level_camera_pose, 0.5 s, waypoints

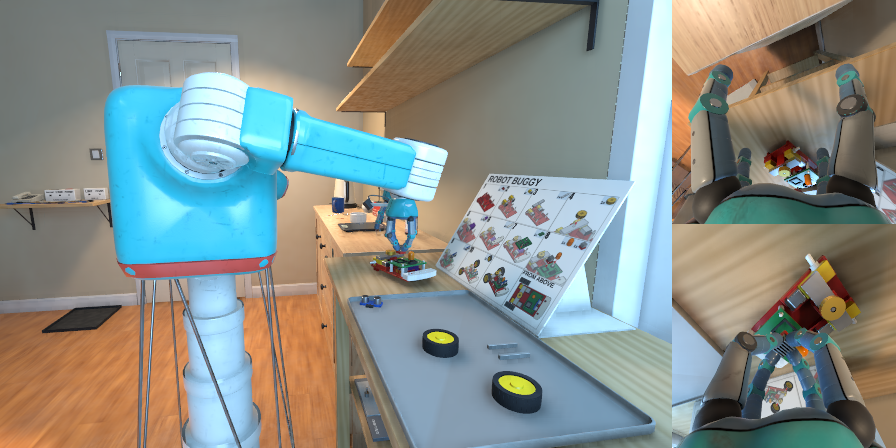R 165 215 880, 0 100 0, 88 0 47, 10, tips 0 -11 122, 12 0 123, 0 12 122, -13 0 123. L 188 198 1114, 0 100 0, 85 0 53, 126, tips 0 73 123, 72 0 123, 0 -73 123, -72 0 123. Base. Camera 1111, 0 17 98, 100 1 0
R541554470500600500588500547010t500500500i500500500m500500500r500500500 L547549529500600500585500553126t500500500i500500500m500500500r500500500 B500500500

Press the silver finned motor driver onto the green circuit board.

R541556470500600501588500548000t500519487i471500479m500472480r530500479 Lt500500499
